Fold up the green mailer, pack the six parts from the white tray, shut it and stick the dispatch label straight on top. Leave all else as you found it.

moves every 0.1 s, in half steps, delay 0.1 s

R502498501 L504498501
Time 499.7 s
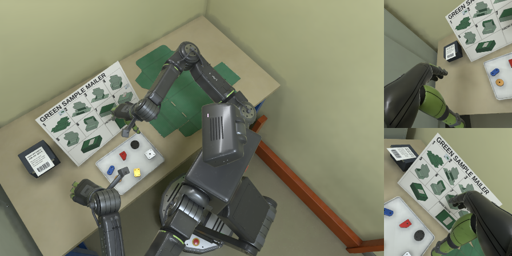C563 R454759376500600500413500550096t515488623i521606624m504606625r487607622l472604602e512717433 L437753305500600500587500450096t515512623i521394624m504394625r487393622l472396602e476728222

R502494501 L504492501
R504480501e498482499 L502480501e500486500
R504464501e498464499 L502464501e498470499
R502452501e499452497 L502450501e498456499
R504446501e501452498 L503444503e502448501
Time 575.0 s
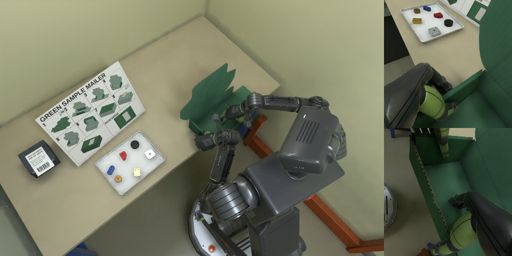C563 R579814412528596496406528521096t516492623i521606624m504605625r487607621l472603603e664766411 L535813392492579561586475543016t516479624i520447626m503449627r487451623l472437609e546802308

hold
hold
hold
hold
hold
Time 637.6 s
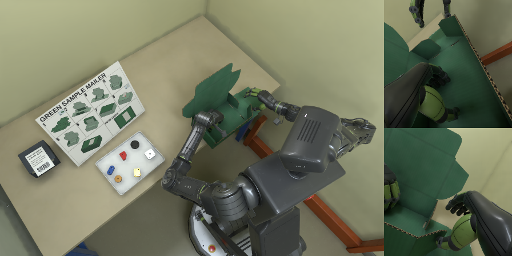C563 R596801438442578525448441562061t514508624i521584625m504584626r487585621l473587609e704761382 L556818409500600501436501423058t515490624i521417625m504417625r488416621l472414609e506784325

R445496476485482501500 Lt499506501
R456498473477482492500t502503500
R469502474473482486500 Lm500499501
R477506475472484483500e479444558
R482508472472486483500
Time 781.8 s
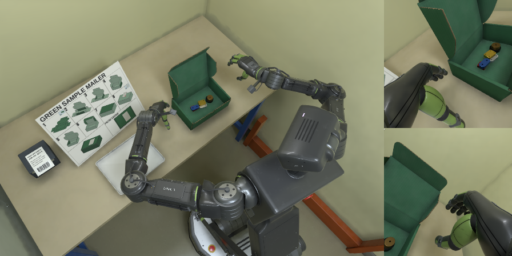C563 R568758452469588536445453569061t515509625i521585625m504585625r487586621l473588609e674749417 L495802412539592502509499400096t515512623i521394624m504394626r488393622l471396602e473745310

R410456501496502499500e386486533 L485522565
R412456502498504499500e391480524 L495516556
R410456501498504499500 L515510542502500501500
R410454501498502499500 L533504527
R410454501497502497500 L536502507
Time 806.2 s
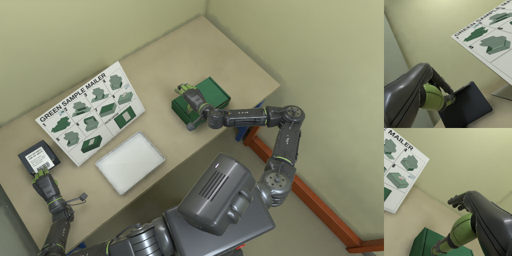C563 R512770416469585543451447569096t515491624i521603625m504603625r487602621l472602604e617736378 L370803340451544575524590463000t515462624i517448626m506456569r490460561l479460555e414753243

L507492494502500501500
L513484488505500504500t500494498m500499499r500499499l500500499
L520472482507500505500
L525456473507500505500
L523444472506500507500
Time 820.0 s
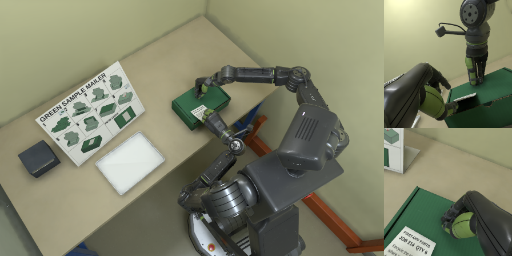C563 R531797440481592466437515576000t515541624i521551626m504550625r488548620l475591608e631736426 L541785404468571563556568453020t515480624i515434625m506456569r490460563l478461557e523798311

L461468443493500495500t500501500m500500502r500500502l500500502
L472478460t500499500m500500502
L486488480498500499500t500497500m500500502r500499501
Lt500496500m500500502r500499501
Lt500496501m500500502
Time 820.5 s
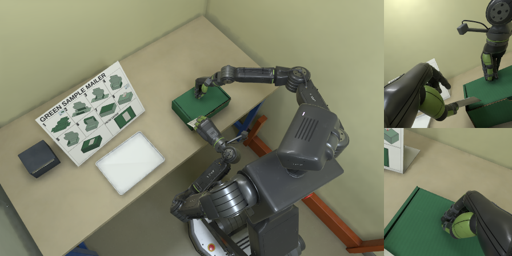C563 R531797440481592466437515576000t515541624i521551626m504550625r488548620l475591608e631736426 L534779392471574560558564449020t515480624i515433626m507456572r490460565l478461560e516796302

Lt500496501
hold
Lt500497500
L499500502
hold
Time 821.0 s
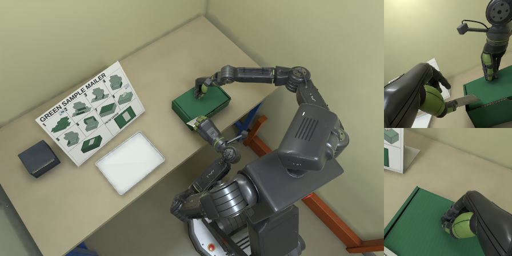C563 R531797440481592466437515576000t515541624i521551626m504550625r488548620l475591608e631736426 L534779392470574560558564449015t515475625i515433626m507456574r490460566l478461560e516796302

hold
hold
hold
R503492497494498498500
R504474499496494499500 L500496500
R510466508499484502500 L499480502t499501499
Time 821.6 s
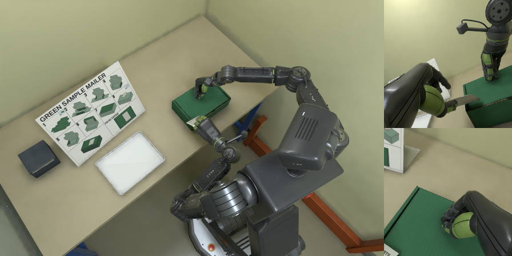C563 R532797440482592465437516576000t515541624i521551626m504550625r488549621l473591609e631736426 L534779393470574560558564449015t515474625i515433626m507456574r490460566l478461560e516796302

R520472514504472501500 L501464504500498500500
R527480518508466501500 L505462521e511498551
R527484520508464501500 L507470539497498501500e515494565
R527488520508464503500 L510482555497496503500e523492566
R524488522508464503500 L512492562499494504500e528492563
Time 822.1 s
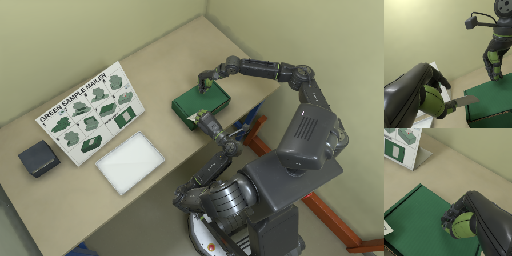C563 R537791445490594466420513558000t515541624i521551626m504550625r488551621l472591609e635735427 L534772398469575559558564450016t514475624i515433626m507456574r490460566l478461560e518796312

R525488520508464501500 L513494564499494504500t501500501e527490559
R525488518510464502500 L513494564499496504500e526486556
R525486520510464502500 L513494564499496504500e525484554
R525488518510464502500 L511496564499494502500e525482554
R524488517508464501500 L511496564499494502500
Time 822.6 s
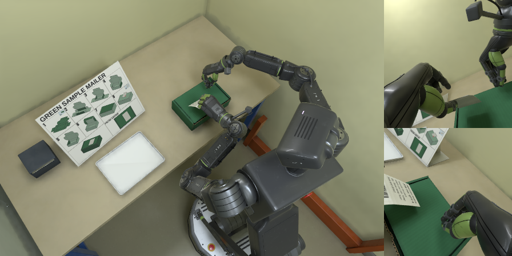C563 R544788451499596472404507529000t515541624i521551626m504550625r488551621l472591609e636736427 L537771416464575555559564451016t515476625i515433626m507456574r490460566l478461560e526792329

R525488520508464501500 L512496562499496504500
R524488517510464502500 L512498560499496504500e505466555
R525488518511466500500 L508502554499496502500e486456557
R522486516508468501500 L499514538e480466537
R517488512506472500500 L494524521500500500500e487486512
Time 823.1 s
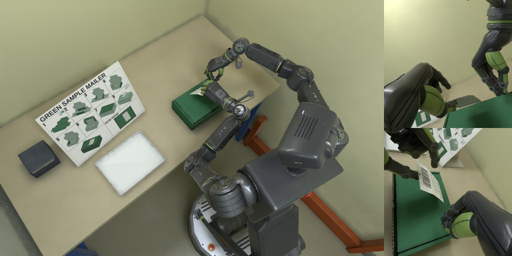C563 R551785457506598481400505496000t515541624i521551626m504550625r488551621l472591609e634736427 L539772434459575552559565453016t515475625i515433626m507456574r490460566l478461560e529784344

R511492504504484499500 L493516506500500500500
hold
Lt499500499
L501498498
hold
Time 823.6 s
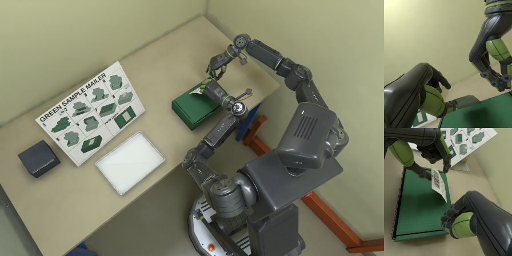C563 R554784460507599485402505483000t515541624i521551626m504550625r488551621l472591609e632735427 L539775437459575552560565453016t515475625i515433626m507456574r490460566l478461560e527783345

hold
hold
hold
Lt500500501
Lt501500501
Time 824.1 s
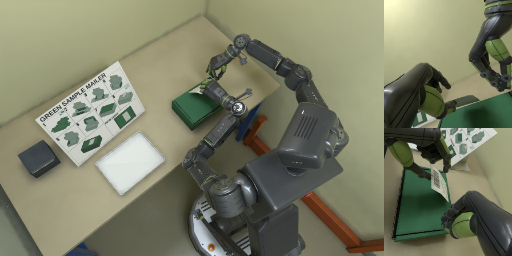C563 R554784460508599485402505483000t515541624i521551626m504550625r488551621l472591609e632735427 L539775437459575552560565453016t514475624i515433626m507456574r490460566l478461560e527783345

L499504497
L498516499
L498524499
L501526496502500501500
L505524491503500503500
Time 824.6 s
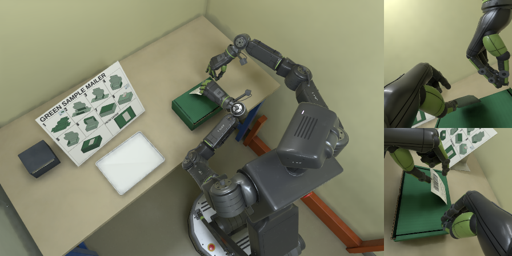C563 R554784460508599485402505483000t515541624i521551626m504550625r488551621l472591609e632735427 L539778437459575552560565453016t515475625i515433626m507456574r490460566l478461560e527784344

L507522488503500503500
L506520483505500504500
L509522482505500504500
L508522484505500504500
L507522486505500504500
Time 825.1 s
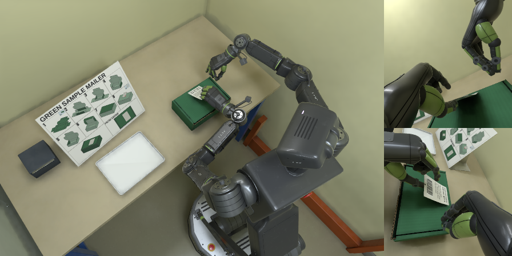C563 R554784460507599485402505483000t515541624i521551626m504550625r488551621l472591609e632735427 L541785435457572554557569455016t515475625i515433626m507456574r490460566l478461560e528787340

L507524488507500505500t500499499
L505524487509500505500e495506490
L505526487507500505500
L502526490505500504500t499500500
L503518492t499501500
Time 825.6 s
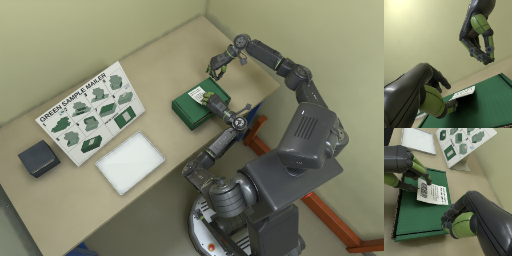C563 R554784460508599485402505483000t515541624i521551626m504550625r488551621l472591609e632735427 L542792432453566558554574460015t515474624i515433626m507456574r490460566l478461560e528789336

L500506494
L499500496
hold
Lt499500501
hold
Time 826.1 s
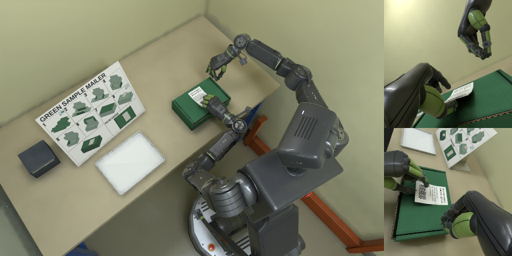C563 R554784460507599485402505483000t515541624i521551626m504550625r488551621l472591609e632735427 L543795431453565559553575460016t515475624i515433626m507456574r490460566l478461560e528790335

hold
L499496496
L498496495
hold
Lt499500499
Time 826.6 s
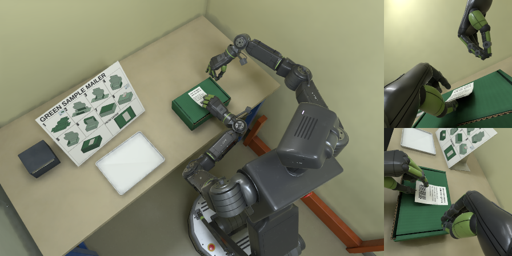C563 R554784460507599485402505483000t515541624i521551626m504550625r488551621l472591609e632735427 L543795431453565559554574460016t515476625i515433626m507456574r490460566l478461560e528790335

L499498497t500499500
Lt500497500
R496498494t501507498i500495498m500499500
R478506484t502516494i499490496m501496499 Lt500498500
R459514468t503526488i499485493m501494497l501499500
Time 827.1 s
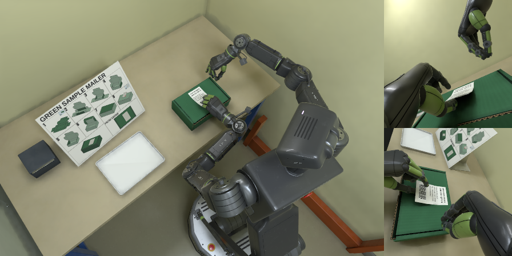C563 R553784460507599485402505483000t515541624i521551626m504550625r488551621l472591609e631735427 L543795431453565559554574460013t515473625i515433626m507456574r490460566l478461560e528790335

R442520455t504527487i498484492m501493496
R436524449l500498500
R441526453l500498501e462512488
R451526459t504523488i497484493l500498501e465508490
R470526470
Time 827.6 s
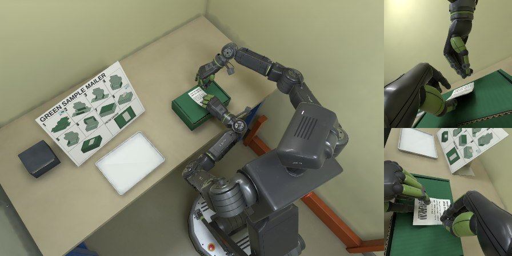C563 R539791449508599485402505483000t515546623i523550625m505549625r488551621l472588609e623738424 L542795431453565559554574460013t515473625i515433626m507456574r490460566l478461560e528790335

R489528479l501500500
R500526487i499482492l500501500
R505522493
R507518498
R508520501m500494497
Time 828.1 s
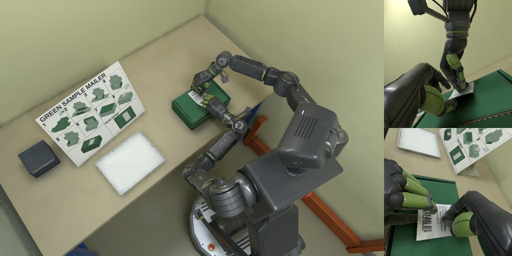C563 R535798444507599485402505483000t514546622i520552626m505549624r488550621l472588610e621742423 L543795431453565559554574460013t515473625i515433626m507456574r490460566l478461560e528790335

R508520501
hold
R508520501
hold
hold
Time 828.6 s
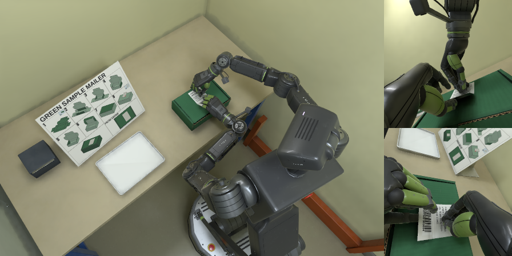C563 R535798444506599485401504483000t514546622i520552626m504548624r488550621l472588610e621742423 L543795431453565559554575460013t515473625i515433626m507456574r490460566l478461560e528790335

hold
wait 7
L499500502490500492500
L499500502480500484500
L501500498482500485500
L504500495486500491500
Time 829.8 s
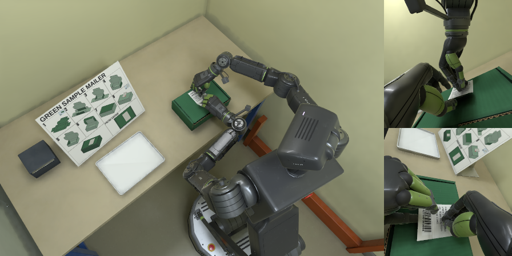C563 R535798444506599485401504483000t514546622i520552626m504548624r488550621l472588610e621742423 L543795431457572554558568455013t515473625i515433626m507456574r490460566l478461560e529790336

L504500495491500495500
L504498495495500496500
hold
L501498498
hold
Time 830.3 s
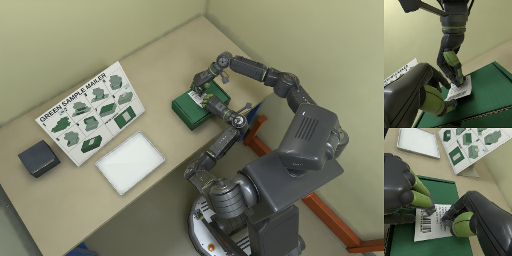C563 R535798444506599485401504483000t514546622i520552626m504548624r488550621l472588610e621742423 L544795429461578549561561450013t515473625i515433626m507456574r490460566l478461560e530790336

hold
hold
hold
L502500501
hold
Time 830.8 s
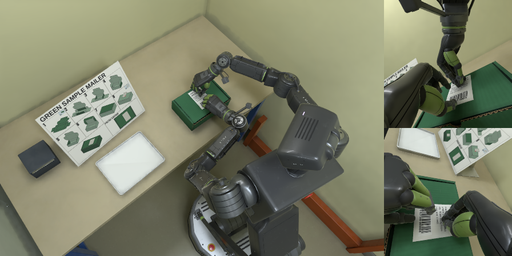C563 R535798444506599485401504483000t514546622i520552626m504548624r488550621l472588610e621742423 L544795429461578549561561450013t515473625i515433626m507456574r490460566l478461560e530790336

hold
hold
L505480487502500501500t500511500i500489500
L506458472504500501500t500518500i500482500e492500499
L492444457503500503500m500500501e477500492
R508518501 L472438447503500503500e466500483
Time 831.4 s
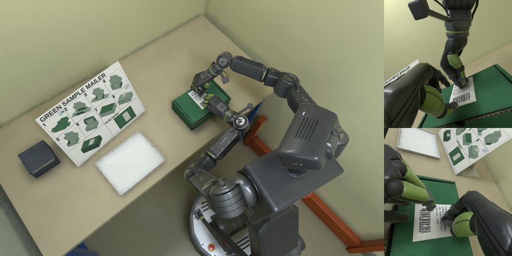C563 R535798444506599485401503483000t514546622i520552626m504548624r488550621l472588610e621742423 L545791427461577550561562451027t515482625i515423626m507456574r490460566l478461560e529790336

R506508500 L457438444503500503500e455498477
R501496498 L446442444e448496473
R492486497 L432454447502498501500e441494464
R482478496 L420468452502498501500e434492453
R469484497 L413474453e430488447
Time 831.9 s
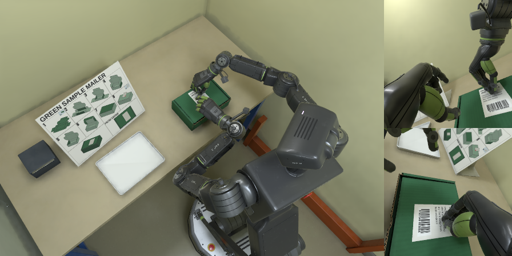C563 R535797444508599485402505483000t514546622i520552626m504549625r488550621l472588610e620741423 L534777414459576551560565452040t515491625i515416626m507456575r490460566l478461560e516789328

R462494499 L410474454e430482442
R475508499 L411476457e433476439
R496518501 L418478462e439472439
R508524503 L434482470e451474448
R511520504 L455486477
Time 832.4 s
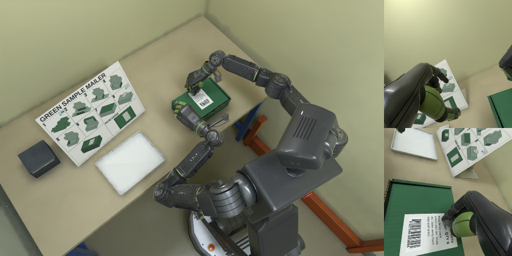C563 R528798444508599485402505483000t514546622i520552626m504549625r488550621l472588610e611741420 L508770400459575552560565453040t515491625i515416626m507456575r490460566l478461560e498784312

L476492489
R513518505
R511520504499500497500
hold
hold
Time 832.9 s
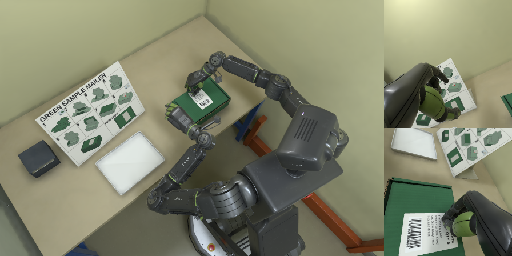C563 R527798444506599486402504483000t514546622i520552626m504548624r488549621l472588610e611741419 L501768397459575552560565453040t515491625i515416626m507456575r490460566l478461560e494781306

R511518504
R510504502
R507492498
R509484488
R516478474
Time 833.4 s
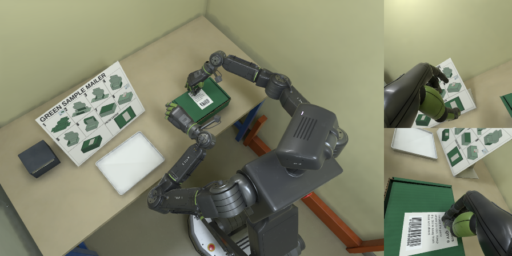C563 R528797444508599485402505483000t514546622i520552626m504548624r488550621l472588610e611741420 L501768398459575552560565453040t515491625i515416626m507456575r490460566l478461560e494781306

R526482463
R531494462 L504496495
R524510475e533502508
R514522490
R509524499
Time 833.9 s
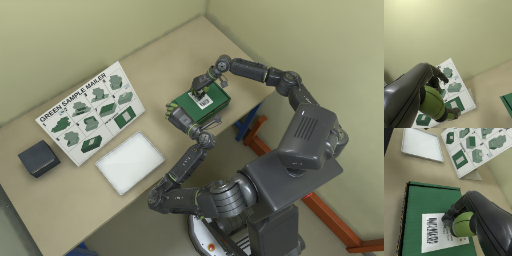C563 R534797437508599486402505483000t514546622i520552626m504549624r488550621l472588610e623741424 L502768397459575552560565453040t515491625i515416626m507456575r490460566l478461560e494781306

R509520503
R509516503
R509516503
hold
R509518503
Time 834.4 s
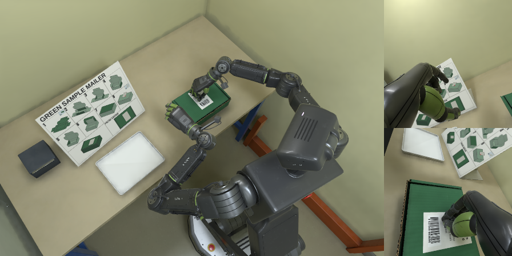C563 R534798437507599486402504483000t514546622i520552626m504548624r488549621l472588610e624742424 L501768397459575552560565453040t515491625i515416626m507456575r490460566l478461560e494781306

hold
R509514503
R506502502
R505490498
R507482486
R515478476
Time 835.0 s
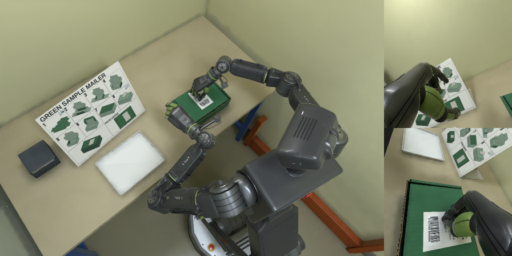C563 R534797437508599485402505483000t514546622i520552626m504548624r488550621l472588610e624742424 L501768398459575552560565453040t515491625i515416626m507456575r490460566l478461560e494781306

R525484467
R528494463
R522510474
R512522491
R508524501
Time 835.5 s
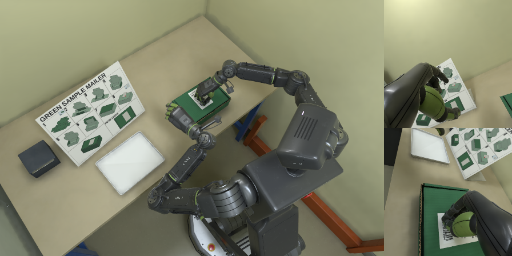C563 R540797430508599486402505483000t514546622i520552626m504548624r488550621l472588610e632741426 L502768397459575552560565453040t515491625i515416626m507456575r490460566l478461560e494781306

R508518503
R510514502
hold
hold
R508516501
hold
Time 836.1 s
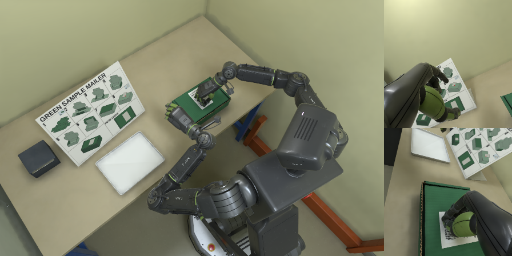C563 R540799430507599486402504483000t514546622i520552626m504548624r488549621l472588610e633743425 L501768397459575552560565453040t515491625i515416626m507456575r490460566l478461560e494781306

R508512501
R506502500e499492502
R504488499
R509480505
R516476510
R526486516
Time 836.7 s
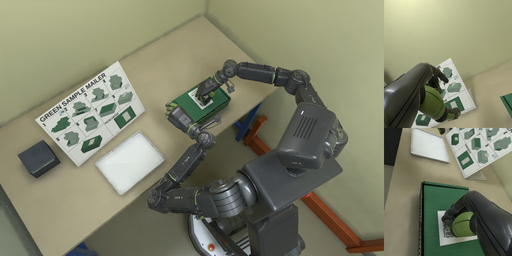C563 R541797431508599485402505483000t514547622i520552626m504548624r488550621l472588610e633741426 L501768398459575552560565453040t515491625i515416626m507456575r490460566l478461560e494781306

R531496520
R524510515
R512520509
R506522502
R506518500
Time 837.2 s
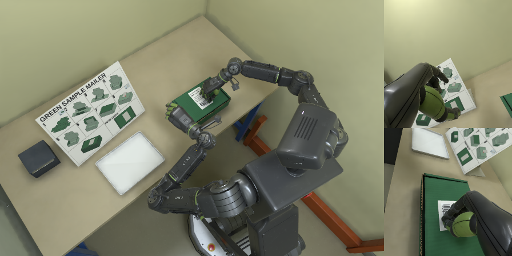C563 R546798435508599485402505483000t514547622i520552626m504548624r488550621l472588610e637742426 L502768397459575552560565453040t515491625i515416626m507456575r490460566l478461560e494781306

R508514501
R508514501
hold
hold
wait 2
R504500499
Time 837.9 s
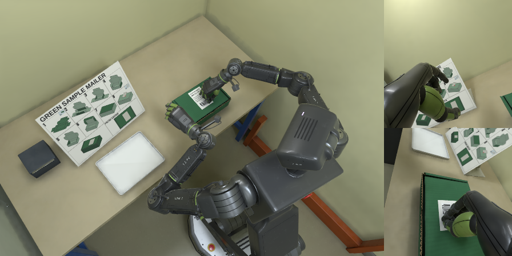C563 R546799435507599486402504483000t514546622i520552626m504547624r488550621l472588610e638743426 L501768397459575552560565453040t515491625i515416626m507456575r490460566l478461560e494781306

R501484498
R500466500
R503450503
R508448507e504472506
R510454508e504470506
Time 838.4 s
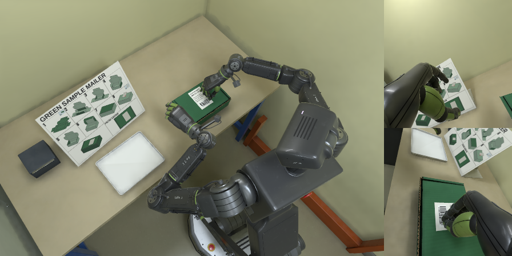C563 R547793436508599485402505483000t514547622i520552626m504548624r488550621l472588610e638740426 L501768398459575552560565453040t515491625i515416626m507456575r490460566l478461560e494781306

R507472505e501486503
hold
hold
R500498500
hold
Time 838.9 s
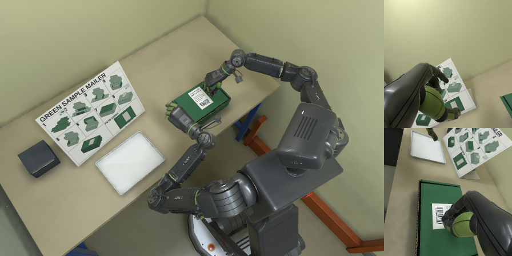C563 R548787437508599485402505483000t514547622i520552626m504548624r488550621l472588610e639736427 L502768397459575552560565453040t515491625i515416626m507456575r490460566l478461560e494781306

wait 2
R503498499
hold
R503498499
hold
L503498497
hold
R510488502499502502500t504517492i500487495m501499499r499504501l501502499
R523472506501506503500t502492501i501509501m499513502r498518503l501503499
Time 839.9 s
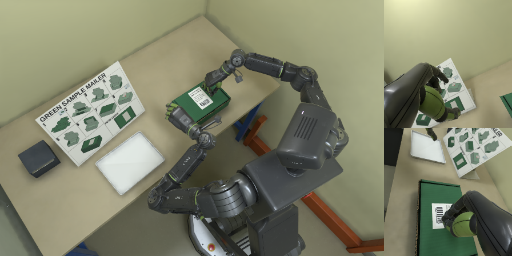C563 R548787438508599485402505483000t514547622i520552626m504548624r488550621l472588610e639736427 L502768397459575552560565453040t515491625i515416626m507456575r490460566l478461560e494781306

R538454512502510505500t501465504i501533501m499540503r497532502l501506498
R551444517503514510500t500456503i500536500m499542502r499533500
R564446523503518514500t500462500i500525499m501527499r501525498
R571456526503522516500i500514498m501512497r501513498l500503499e590488486
R573470527505524517500r501506499l500502499e590492480
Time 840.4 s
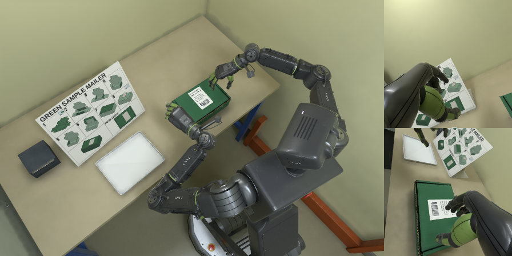C563 R559775442499599487400498494067t515507626i521587627m503590627r486588623l472594608e654733427 L502768397459575552560565453040t515491625i515416626m507456575r490460566l478461560e494781306

R573476529506524517500r501503499e589498473
R571480528505524517500e584498469
R570480525504524518500
R562484523505522517500
R549486518504518512500
